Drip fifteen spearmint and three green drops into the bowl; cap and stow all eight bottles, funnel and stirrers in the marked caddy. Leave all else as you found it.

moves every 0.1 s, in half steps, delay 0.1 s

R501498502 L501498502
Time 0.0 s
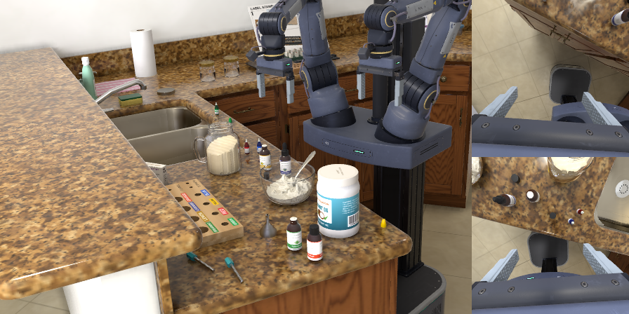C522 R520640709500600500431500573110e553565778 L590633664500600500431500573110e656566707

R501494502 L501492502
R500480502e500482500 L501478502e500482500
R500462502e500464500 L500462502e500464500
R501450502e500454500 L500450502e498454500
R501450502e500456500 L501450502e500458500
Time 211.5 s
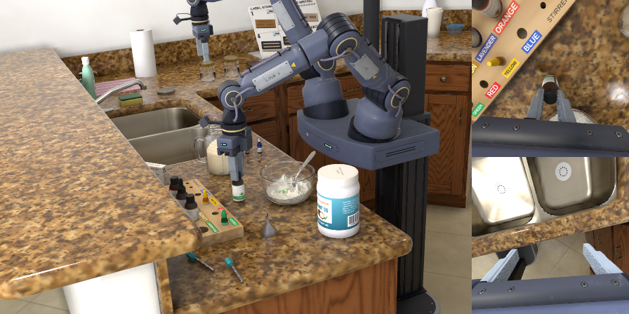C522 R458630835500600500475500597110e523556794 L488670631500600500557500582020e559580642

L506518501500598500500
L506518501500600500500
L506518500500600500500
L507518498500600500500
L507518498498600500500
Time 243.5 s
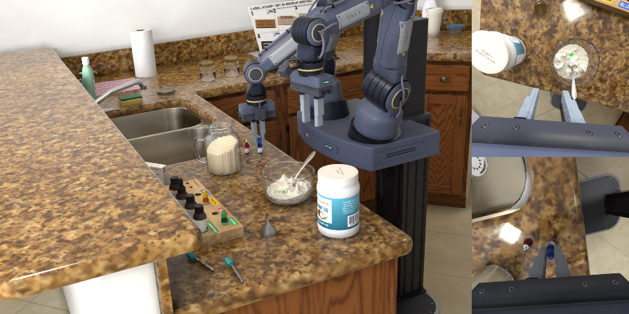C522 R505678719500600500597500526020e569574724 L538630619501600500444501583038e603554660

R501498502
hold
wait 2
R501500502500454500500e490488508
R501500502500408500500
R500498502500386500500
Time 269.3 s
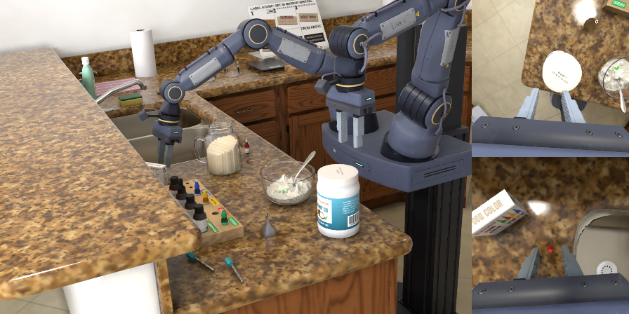C522 R428683694479597485445500583037e506592729 L556630578501600500444501583038e620554619

hold
hold
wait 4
R502496500
hold
hold
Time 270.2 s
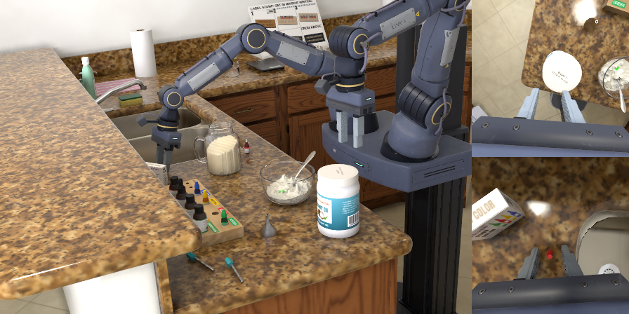C522 R427686693479597485445500583037e505594728 L556630578501600500444501583038e620554619

hold
R502500500500500500463
hold
hold
hold
hold
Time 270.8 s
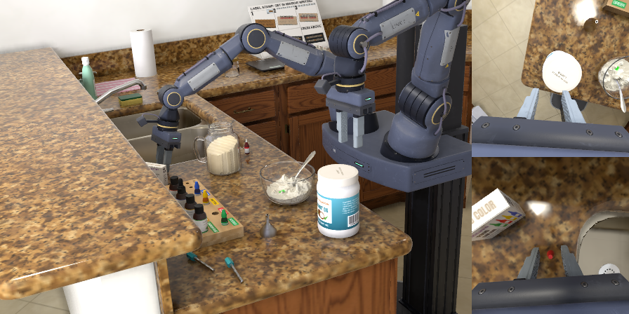C522 R427686693479597485445500583028e505594728 L556630578501600500444501583038e620554619

hold
hold
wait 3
R501446502
R503394505
R501364502
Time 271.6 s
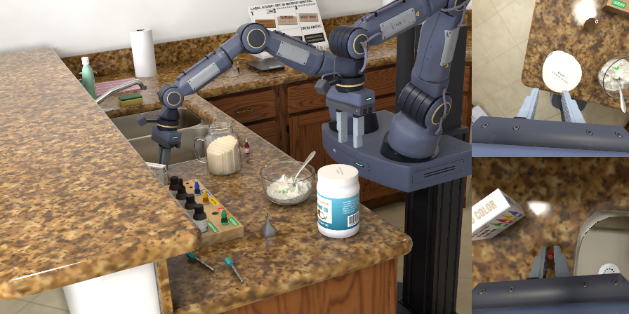C522 R427683693479597485445500583011e506592728 L555630578501600500444501583038e620554619

R505376503500494500500
R517388506500468500500
R536408513500440500500
R564444522500426498500
R588474528500422498500
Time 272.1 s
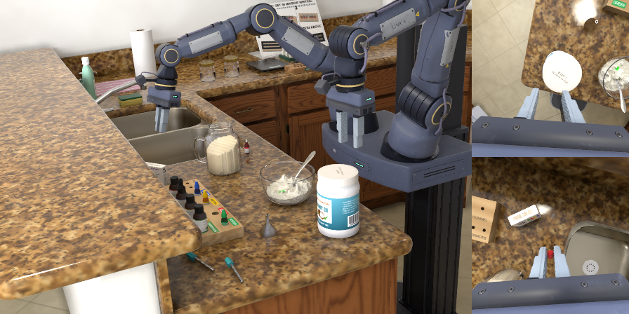C522 R431653694482596481428500569011e513580735 L556630578501600500444501583038e620554619

R601492534500422500500
R600498536500422500500
R600500538500422498500
R602500538500420498500
R599502540500422500500
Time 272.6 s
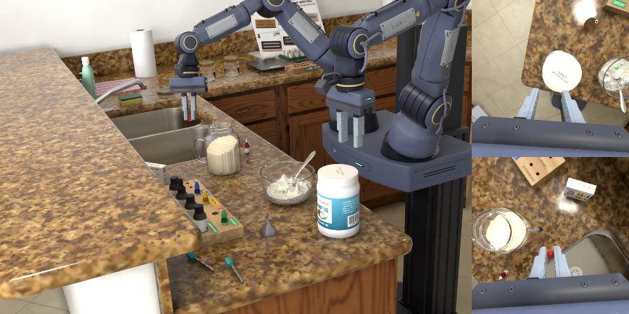C522 R455649703498597474400500505011e523568751 L556630578501600500444501583038e620554619

R599502541500422500500
R595500539500422498500
R596500537500422498500
R599502541500420498500
R593510542500424500500
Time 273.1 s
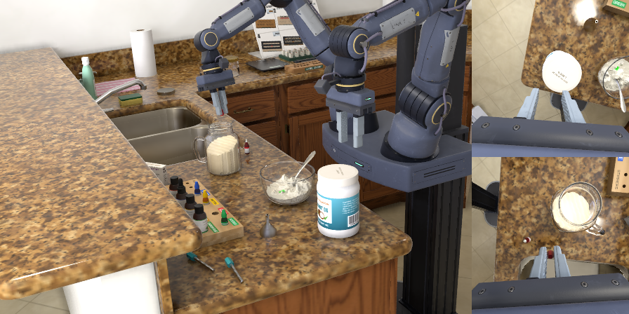C522 R480649713516597480421500438011e533563762 L555630578501600500444501583038e620554619

R570538534500438500500
R548566522500452498500e488506497
R524580510500474498500
R510568502
R503542503
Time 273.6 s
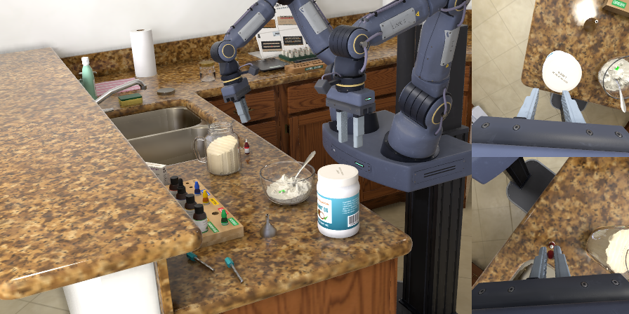C522 R496661720524596490460500408011e535562764 L555630578501600500444501583038e620554619

R502514500500500502500
hold
hold
R500504500
R499510498498500501500
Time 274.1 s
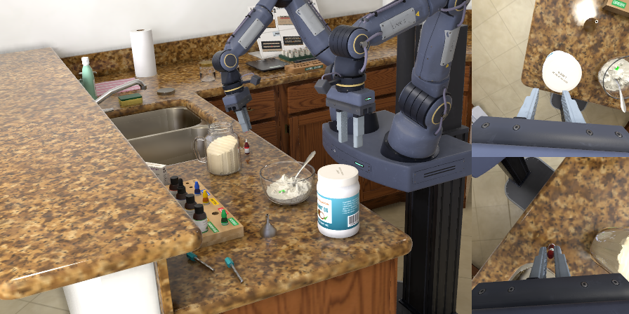C522 R496667720524597490460500408011e533563764 L556630578501600499444501583038e620554619

R499508498
R500502500
hold
hold
R502502500
R502506500
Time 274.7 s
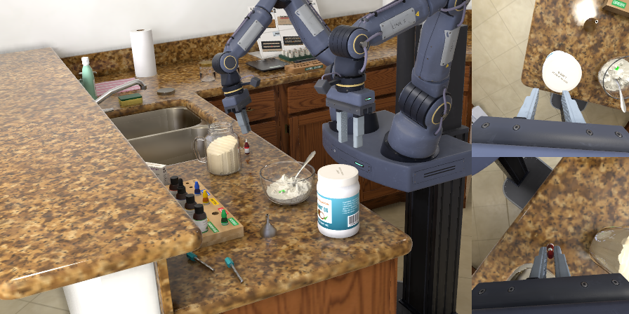C522 R496669719523597489460499408011e532564764 L556630578501600499444501583038e620554619

R501510502
R501512502
R501512502
R501510502
R501510502
